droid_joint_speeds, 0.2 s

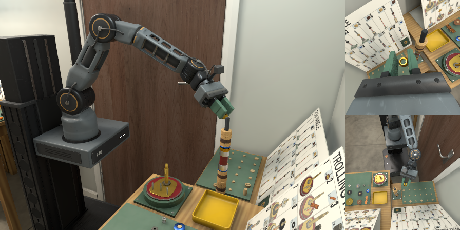R joints -10 24 96 -73 33 -86, 658 2 294, 72 -41 -56, -49 -87 0, 25. Torso joints 430. Base. Camera 761 -742 567, -33 87 -37, 93 36 1

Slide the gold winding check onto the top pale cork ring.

[0.30, -0.07, -0.32, 0.56, 0.05, -0.71, 1.00, 0.000, 0.000, 0.000, 0.00]
